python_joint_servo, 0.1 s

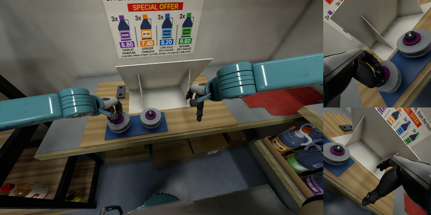R joints 111 55 -108 138 54 -77 90, 417 -191 173, 0 0 -100, 100 -1 0, 96, tips 15 -12 123, 24 105 125, 6 106 125. L joints 87 45 -95 121 45 -69 73, 472 133 105, -1 -1 -100, -98 22 1, 38, tips 15 -20 124, 24 -73 125, 7 -73 125. Torso joints 352. Base. Camera 130 -13 525, 65 -11 -75, -16 -99 0
right.servo_j([1.942, 0.963, -1.891, 2.415, 0.950, -1.347, 1.568])
right.gripper.move(0.096)
right.move_thumb(0.015, -0.012, 0.123)
right.move_index(0.024, 0.105, 0.125)
right.move_middle(0.006, 0.106, 0.125)
left.servo_j([1.521, 0.787, -1.657, 2.112, 0.781, -1.212, 1.266])
left.gripper.move(0.038)
left.move_thumb(0.015, -0.020, 0.124)
left.move_index(0.024, -0.073, 0.125)
left.move_middle(0.007, -0.073, 0.125)
torso.move(0.352)
base.move(0.000, 0.000, 0.000)

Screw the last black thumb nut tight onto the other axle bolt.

right.servo_j([1.941, 0.963, -1.892, 2.414, 0.949, -1.345, 1.567])
right.move_thumb(0.015, -0.012, 0.124)
right.move_index(0.024, 0.105, 0.124)
left.servo_j([1.471, 0.625, -1.603, 2.073, 0.731, -1.617, 1.717])
left.gripper.move(0.031)
left.move_thumb(0.015, -0.025, 0.124)
left.move_index(0.024, -0.069, 0.125)
left.move_middle(0.007, -0.068, 0.125)
